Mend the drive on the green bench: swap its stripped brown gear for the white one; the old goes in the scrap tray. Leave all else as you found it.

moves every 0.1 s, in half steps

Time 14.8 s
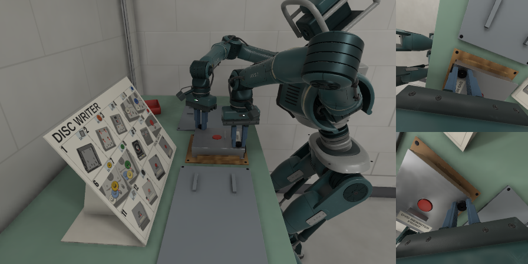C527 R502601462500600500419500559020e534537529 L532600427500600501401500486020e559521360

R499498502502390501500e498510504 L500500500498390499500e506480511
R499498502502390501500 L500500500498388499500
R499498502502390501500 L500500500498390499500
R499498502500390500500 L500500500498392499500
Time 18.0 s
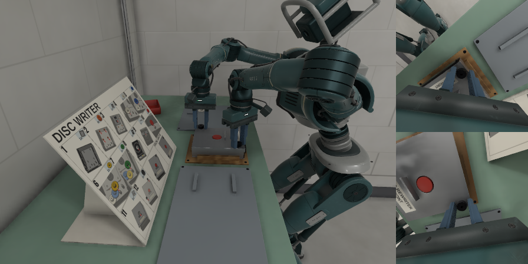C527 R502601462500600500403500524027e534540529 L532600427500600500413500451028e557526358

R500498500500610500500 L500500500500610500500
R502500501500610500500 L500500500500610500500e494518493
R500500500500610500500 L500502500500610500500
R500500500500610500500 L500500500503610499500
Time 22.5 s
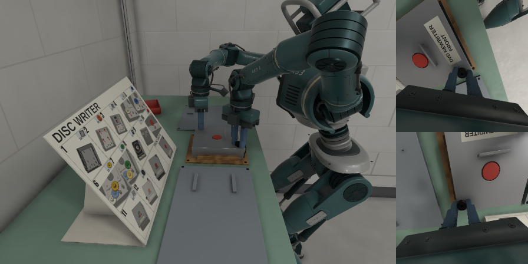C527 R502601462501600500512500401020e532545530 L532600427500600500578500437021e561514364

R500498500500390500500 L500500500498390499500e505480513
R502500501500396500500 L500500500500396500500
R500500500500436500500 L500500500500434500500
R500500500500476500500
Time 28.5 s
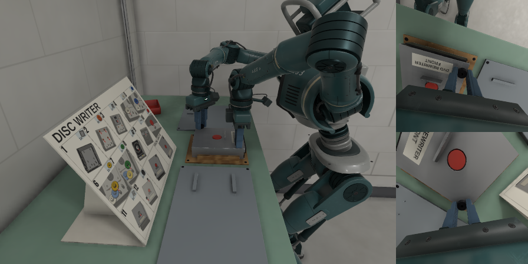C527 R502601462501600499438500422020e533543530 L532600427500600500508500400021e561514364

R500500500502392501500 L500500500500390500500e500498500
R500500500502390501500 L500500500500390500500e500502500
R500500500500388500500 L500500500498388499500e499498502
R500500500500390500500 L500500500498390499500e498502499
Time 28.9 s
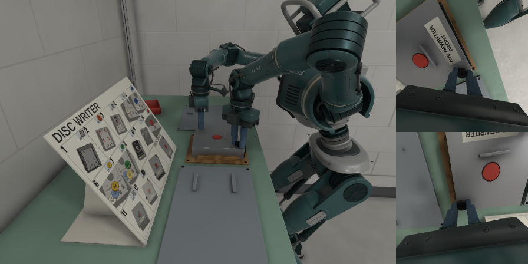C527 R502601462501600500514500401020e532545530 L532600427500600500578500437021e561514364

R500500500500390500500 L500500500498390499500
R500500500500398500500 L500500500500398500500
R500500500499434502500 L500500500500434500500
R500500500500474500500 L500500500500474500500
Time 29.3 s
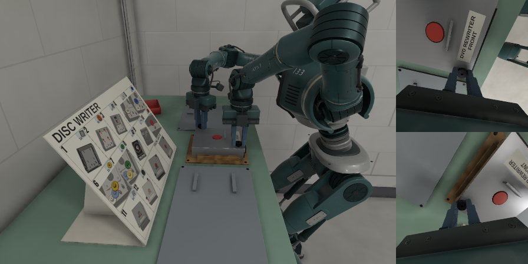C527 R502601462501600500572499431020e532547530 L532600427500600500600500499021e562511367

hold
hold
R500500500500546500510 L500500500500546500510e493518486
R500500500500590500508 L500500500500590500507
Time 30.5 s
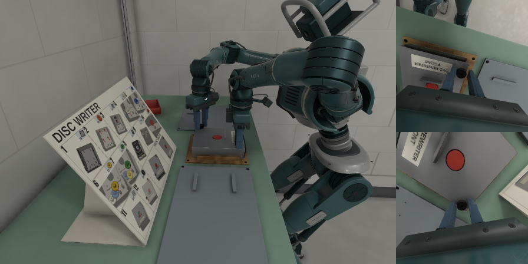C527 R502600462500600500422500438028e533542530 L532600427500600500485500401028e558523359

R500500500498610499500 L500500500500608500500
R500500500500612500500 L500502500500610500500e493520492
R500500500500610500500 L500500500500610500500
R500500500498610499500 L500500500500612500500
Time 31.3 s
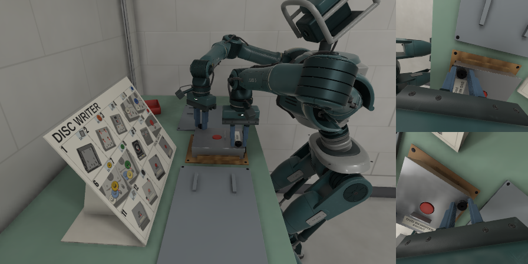C527 R502601462499600500441500581028e535536529 L532600427500600500402500519028e556529357

R499500502500610500500 L500500500502610501500e502498501
R500500500498610499500 L500500500500610500500
R500500500498610499500 L500500500500610500500
R500500500500610500500 L500500500500612500500e500500500
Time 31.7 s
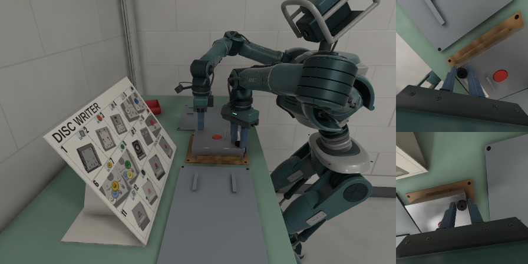C527 R502601462499600500517500598028e536532528 L532600427500600500446500584028e556530357

R500500500500610500500 L500500500500610500500
R500500500498610499500 L500500500500610500500
R499500502498612499500e510474487 L500500500502612501500
R500500500500610500500 L500500500502610501500e503494499
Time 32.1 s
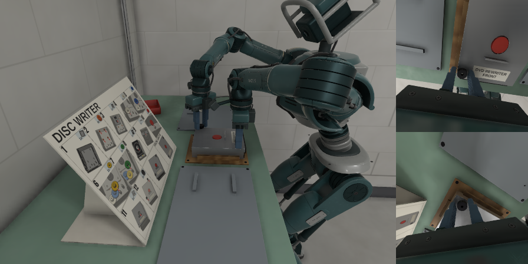C527 R502601462500600500583500556028e538528525 L532600427500600500523500597028e556530357

R500500500500610500500 L500500500500612500500
R500500500498602499500 L500500500500602500500
R500500500498566499500 L500500500501564498500
R500500500500526500500 L500500500500526500500
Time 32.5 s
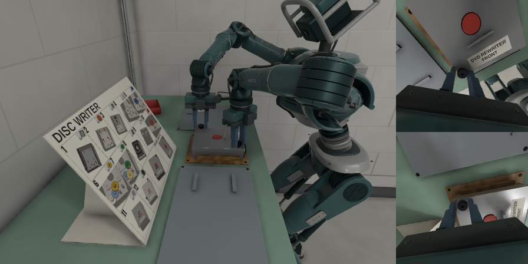C527 R502601462500600500600500491028e540524523 L532600427500600500579500561028e556530357

R500500500
L500500500
hold
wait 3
L501500498
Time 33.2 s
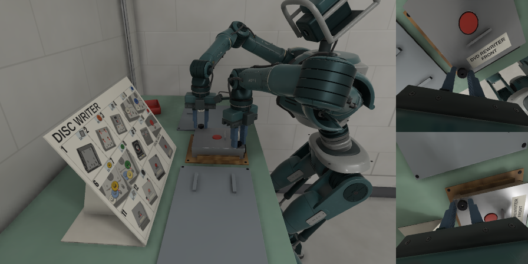C527 R502601462500600500599500489028e540524523 L532600427500600500580500560028e556530357

hold
hold
hold
R500500500500456500486 L500500500500456500487
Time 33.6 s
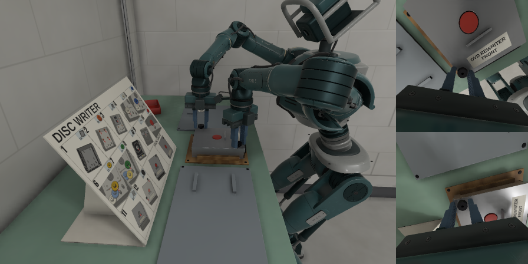C527 R502601462500600500599500490028e540524523 L533600426500600500580500560028e556530357

R500500500500410500500 L500500500500410500500
R500500500500390500500 L499500502500390500500e503492504
R497500501502390501500 L497500501500388500500
R497500501502390501500 L498500499500388500500
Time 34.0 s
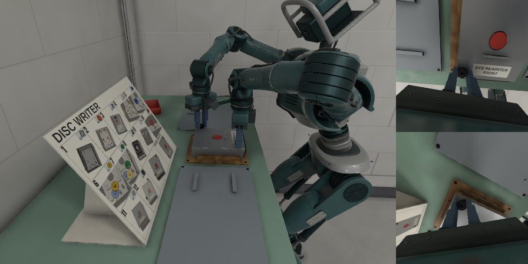C527 R502601462500600500576500565020e538528525 L533600427500600500511500599021e557528357

R497500501500390500500 L498500499498388499500
R497500501500390500490 L498500499498390499490
R497500501502390501500 L498500499498390499500e504484506
R497500501501390503500 L499500497498390499500
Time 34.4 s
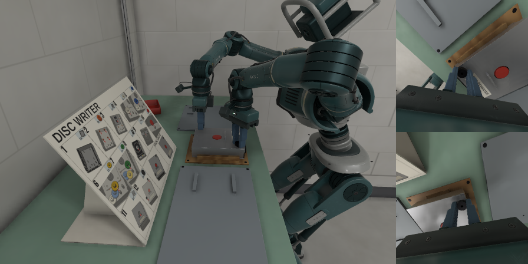C527 R502601462500600500505500600020e536533527 L533600427501600501436500577021e558524359

R497500501499390502500 L499500497498390499500
R497500501500390500500 L499500497498390499500
R497500501502390501500 L499500497498390499500
R497500501499390502500e496510505 L501500498496390498500e506478511
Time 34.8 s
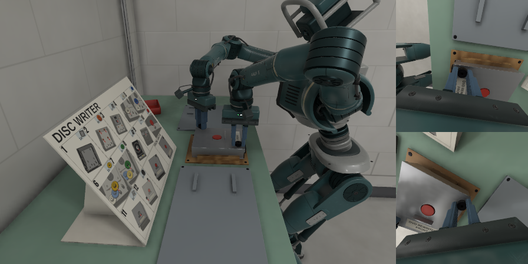C527 R502601462500600500431500573020e534537529 L532600427500600501400500507021e560519361

R497500501499390502500 L501500498496388498500
R498500499501390503500 L502500496499388497500
R498500499501388503500 L504500497499390497500
R498500499501388503500 L504500497499390497500e505484509
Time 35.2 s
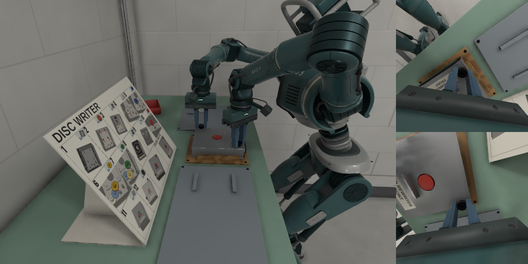C527 R502601462500600499400500501020e534540530 L532600427499600501426500433021e561514364

R497500501502392501500 L503500499499390497500e500494504
R497500501500390500500 L503500499499388497500e498502499
R499500502499390502500 L503500499499390497500e500500500
R499498502501388503500 L503500499499390497500e499502497
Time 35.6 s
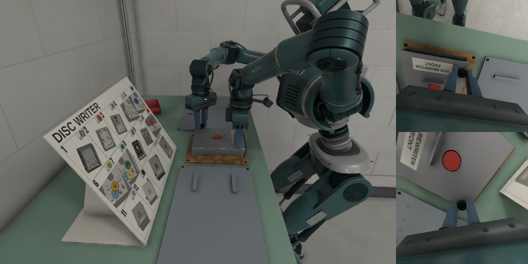C527 R502601462501600499423500436020e533543530 L532600427499600500488500401020e561513364

R499498502501390503500 L503500499499390497500e500500500
R500498500502390501500 L503500499500390500500e500506496
R500498500500388500500 L503500499500388500500e500500500
R500498500500390500500 L503500499499390497500e498502499
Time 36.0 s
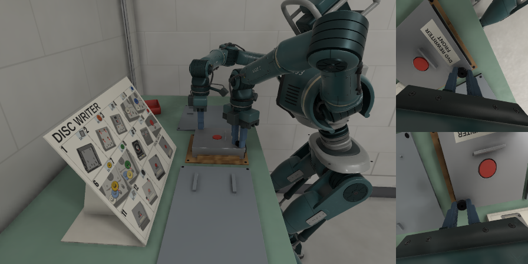C527 R502600462501600500503500400020e532545530 L532600427500600500571500429020e561514364

R500500500502392501500 L500500500499390497500e501496503
R500502500502390501500 L500500500500388500500
R500500500500396500500 L500498500499398502500
R500496500500434500500 L500496500500436500500
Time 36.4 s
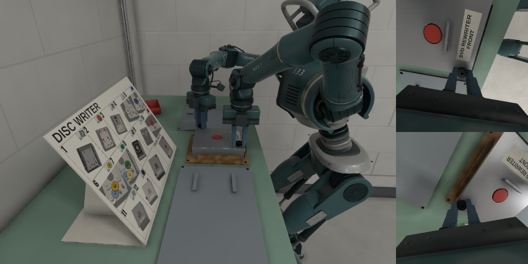C527 R502600462501600500571500429020e532547530 L533600427500600500600500497020e562510367

R500494500 L499494502500474500500
R500492500 L500492500
R500492500 L500492500
R500494500 L500494500
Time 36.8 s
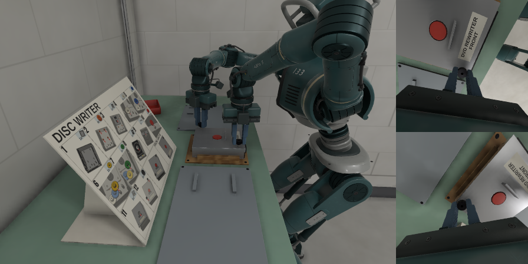C527 R502599462501600501574500432020e532546530 L533598427500600500600500502020e564509367

hold
hold
hold
R499486502 L499484497500502500500
R499474506500506500500 L498472490500508500500e516508481
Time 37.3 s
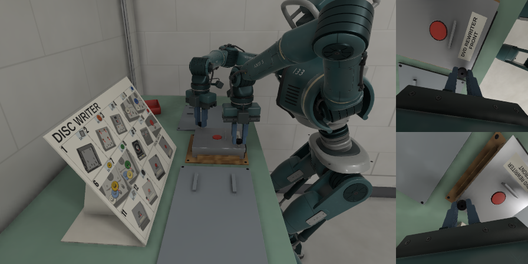C527 R502598462501600501574500432020e532546530 L533597426500600500600500501020e564509367

R500480524500526500500 L498480466500532500500e522530457
R498496541500550500500 L495498440500556500500
R496506551498562499500 L493508426500568500500
R496510556498566499500 L494508424500570500500
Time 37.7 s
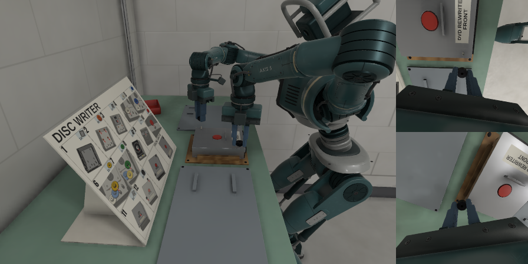C527 R502595470500600500549500413020e533544537 L531595416500600501594501467020e571518355

R495510557500568500500 L494508422498572499500
R495510557500568500500e510492549 L494508420498572499500
R495510557500568500500 L492510419500574500500
R495510557500568500500 L494510420500574500500
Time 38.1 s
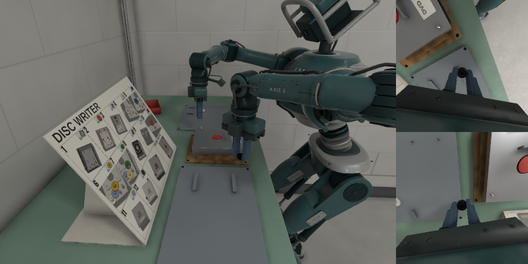C527 R501598481500600500508500400020e535543548 L530596401500600501570500428020e580535343

R495510557501568498500 L494510420497574501500
R496512556501566498500 L494508420497574501500
R497524543500554500500 L494508420498572499500
R499540530500538500500 L493512421500572500500
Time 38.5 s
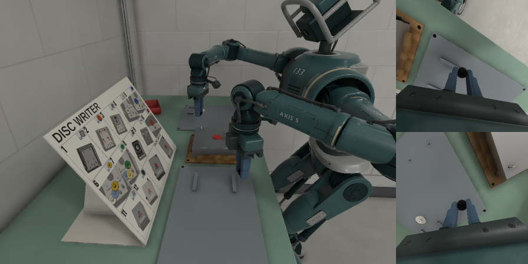C527 R500601493500600500457500410020e538544557 L528598382500600501516501401020e587557337

R499548517500520500500 L494522433500562500500e517586501
R499546506 L494534446497548501500
R499534502 L497546468496528500500
R500524500 L499550488e514528502
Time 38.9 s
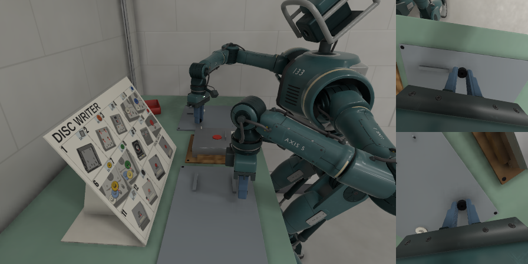C527 R500610495500600500449500414020e538549559 L527605371500600500481500402020e591573338

L501540498e511508501
L500526500e510498498
L500512500
hold
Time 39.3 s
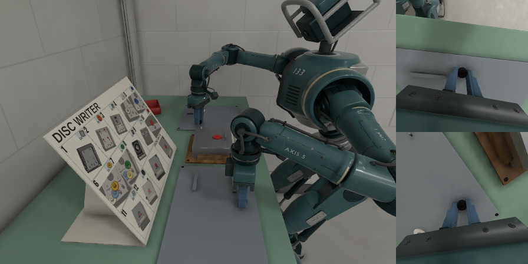C527 R500611495500600500449500414020e538549559 L527610371500600500480500402020e592573338

hold
L500506500502500501515
hold
hold
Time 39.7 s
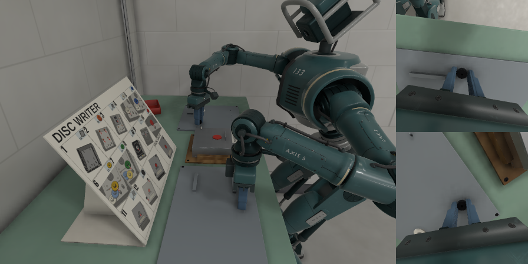C527 R500611495500600500449500414020e538549559 L527611371500600500480500402031e593574338

hold
hold
hold
L498490499
L498470499
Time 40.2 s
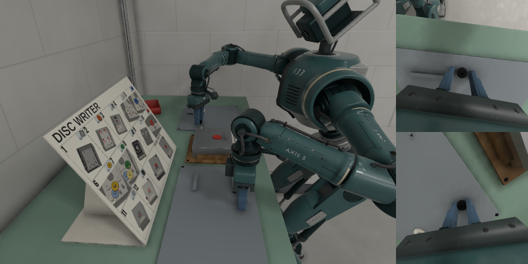C527 R500611495500600500449500414020e538549559 L527610371500600500480500402035e593574338

L499446502
L499428506
L497432525500512500489
L496452556501534498500
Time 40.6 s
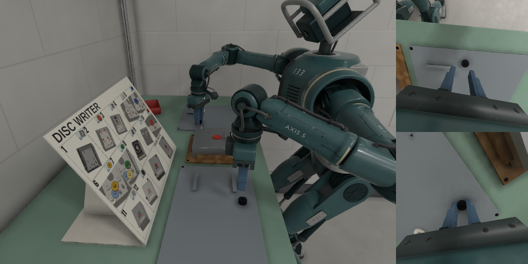C527 R500611495500600500449500414020e538549559 L527596375500600500474500403027e589566337

L494472583501552498500
L492484602500560500500e458368520
L492492611500564500500
L493494614502564501500
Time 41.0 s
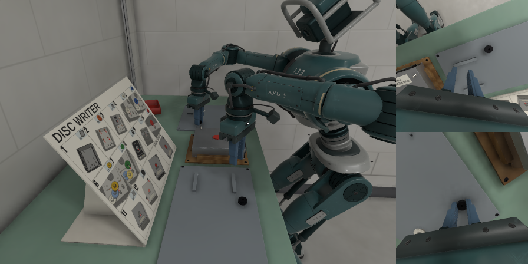C527 R500611495500600500449500414020e538549559 L526593396501600499436500423024e580539342

L493494614502566501500
L493492614502566501500
L491492613503566499500
L491494613504566500500e427456572
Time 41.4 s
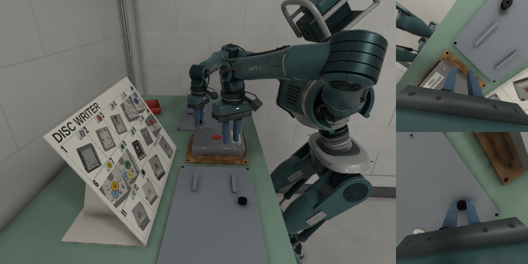C527 R500611495500600500449500414020e538549559 L524591420501600499408500461024e565520356

L493494609504564500500e431470571
L494494608504562502500e434476575
L494494592502552501500e443488564
L495496566502538501500e454508542
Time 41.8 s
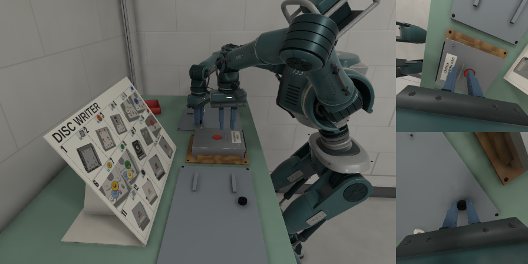C527 R500611495500600500449500414020e538549559 L524590440500600499400500501024e552515372

L495498539502524501500e468516520
L497500516
hold
hold
hold
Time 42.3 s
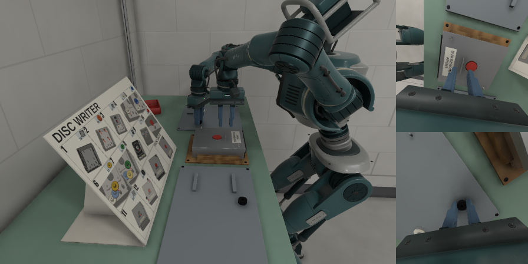C527 R500611495500600500449500414020e538549559 L523590443500600500400500508024e548517375

hold
hold
L500518500
L500534500
L500540500
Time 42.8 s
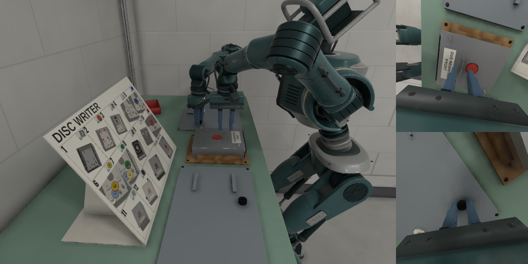C527 R500611495500600500449500414020e538549559 L523595443500600500400500507024e547518375

L499534502
L502530501
L502524501
hold
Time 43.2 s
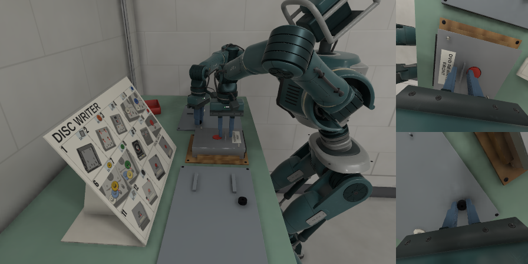C527 R500611495500600500449500414020e538549559 L524600444500600500400500508024e545519376

L498504499
hold
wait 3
R500504500500500500515 L500500500501500498476
hold
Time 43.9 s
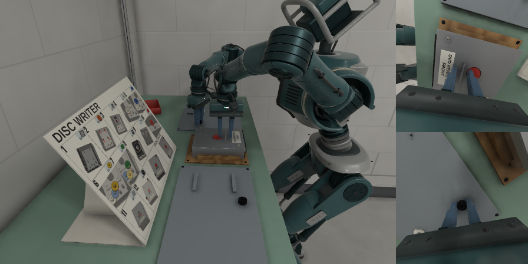C527 R500612495500600500449500414026e538549559 L523600443501600500400501508020e544520376

L500500500500500500500
R498498499
hold
hold
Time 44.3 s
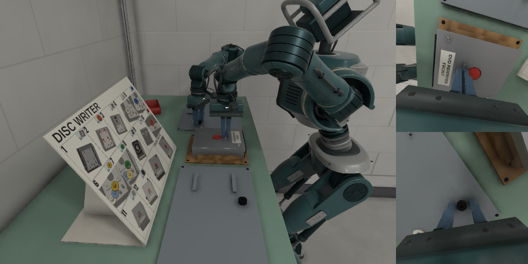C527 R500612495500600500449500414035e538550559 L523600444500600500400500508003e544520376

R500490500 L500490500
R500472500 L500472500
R501452498 L499456493
R501434498 L498450481
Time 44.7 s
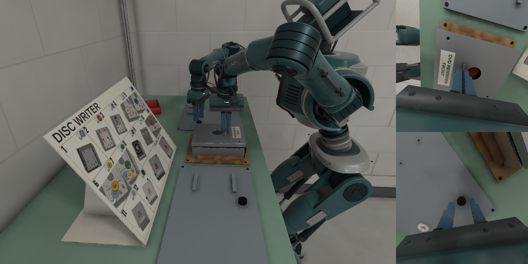C527 R500605495500600500449500414035e538547559 L523594442500600500400500508003e546518375

R507434486500508500513 L496462456
R513448462500524500500e497464470 L494482424
R522470435501542498500 L494500400
R528486416500554500500 L494506395
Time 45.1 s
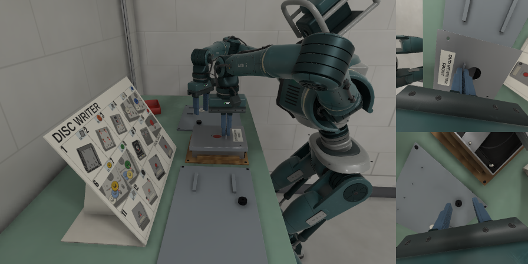C527 R503595488500600500435500424048e538540553 L522591429500600501400500508003e556522362

R533494407500560500500 L494506395e556554427
R532496403498564499500 L494506395e558560432
R532498403498564499500 L493508393
R533498405500562500500 L492506395
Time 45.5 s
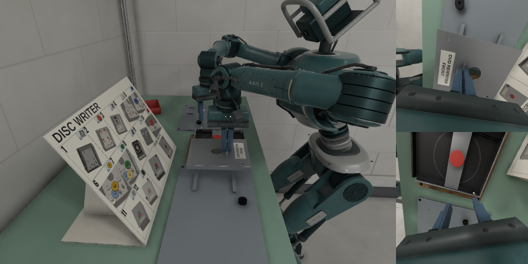C527 R510594465500600500406500465048e535537537 L520592404500600501400500508003e568534348

R533496407500560500500 L492504395
R530496412500556500500 L492506395
R523498427497548501500 L492506395
R518500449497534501500 L492506395
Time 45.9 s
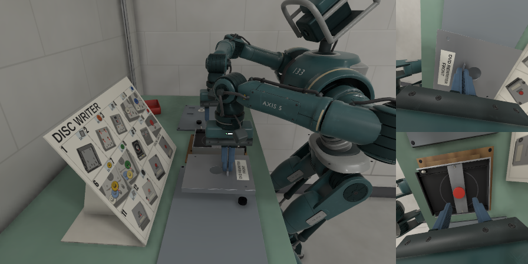C527 R515593448500600500400500502048e535535520 L518594381500600501400500508003e579546340

R509500471500520500500 L492506395
R503500488500508500500 L492504395
L491504392
L490504394
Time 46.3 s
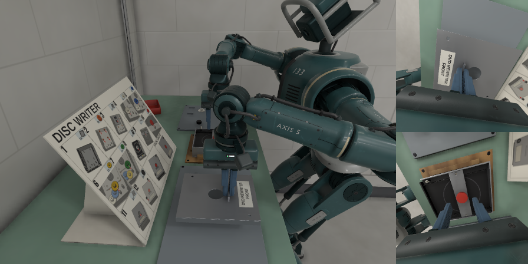C527 R516593445500600500400500508048e536535517 L516595359500600501400500508003e586556338

L492512404
L494526422
L497538450
L497546479
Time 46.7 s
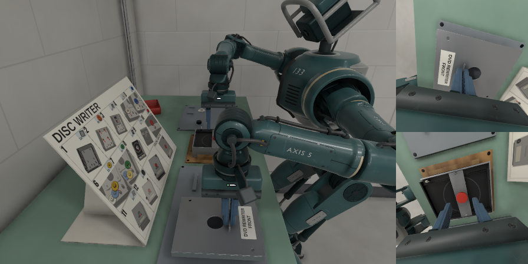C527 R516593445500600500400500508048e536535517 L515601345500600500400500507003e589560337

L498542495
L500530500
L500518500
hold
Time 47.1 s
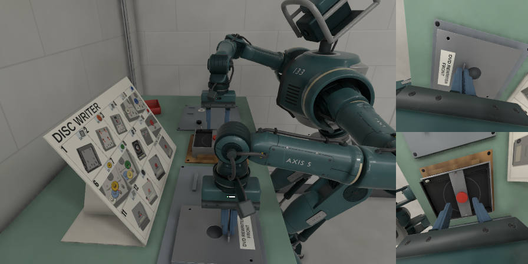C527 R516593445500600500400500508048e536535517 L515607345500600500400500508003e589562337

hold
hold
R500518500
R500536500
R500542500
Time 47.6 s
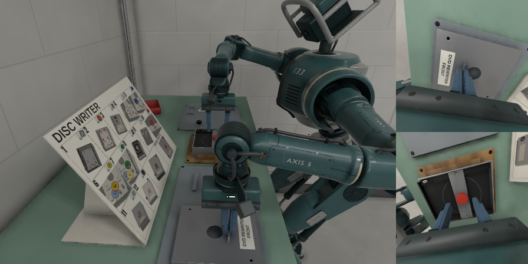C527 R516597445500600500400500508048e535536517 L515607345500600500400500508003e590562337

R498538499
R498532499
R500524500
R500514500
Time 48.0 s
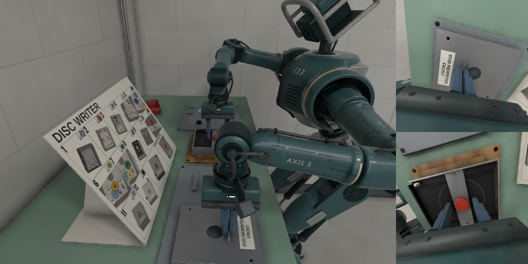C527 R516603445500600500400500508048e534540517 L515607345500600500400500508003e590562337

hold
hold
hold
R500500500500500500478 L500506500501500498521
hold
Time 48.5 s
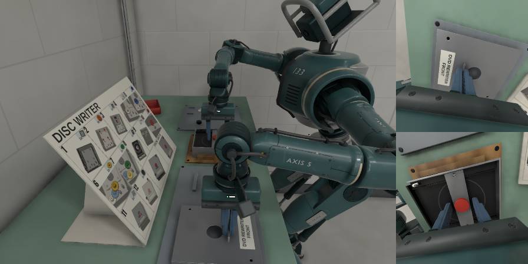C527 R516604445500600500400500508045e534540517 L515607345500600500400500508006e589562337

hold
hold
hold
L500500500
R500490500 L500488500
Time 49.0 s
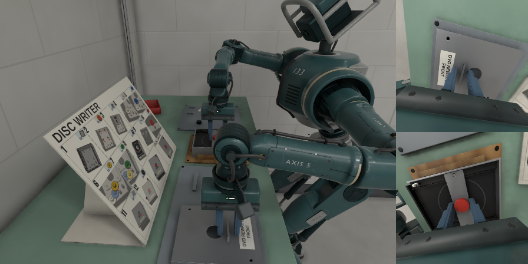C527 R516604445500600500400500508035e534540517 L515607345500600500400500508024e589562337

R500470500 L500470500
R497456507 L501450507500500500496
R494452522 L504440520
R486464549 L510448544
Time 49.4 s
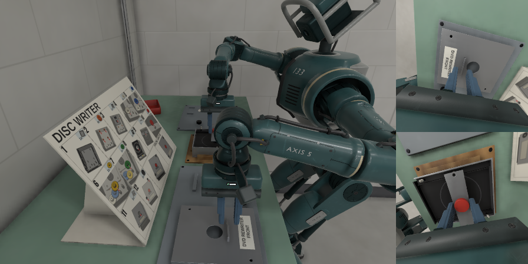C527 R515597447500600500400500508035e535536519 L516598347500600500400500508020e588560337

R476486579e500484571 L518472575
R468502596 L523488597
R467504604 L525494607
R469506605 L526496609
